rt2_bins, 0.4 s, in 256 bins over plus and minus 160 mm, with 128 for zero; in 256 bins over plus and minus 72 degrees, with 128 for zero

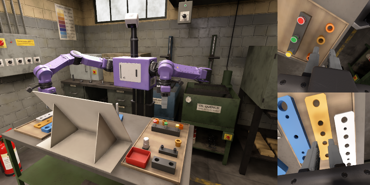R 629 -279 101, -1 0 -100, 5 -100 0, 23. L 366 367 131, 0 0 -100, -92 -38 0, 23. Base. Camera 1115 591 453, -85 -44 -30, -46 89 -1

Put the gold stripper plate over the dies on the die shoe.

0 127 126 128 128 128 128 193 129 127 128 128 128 128 192 128 128 129
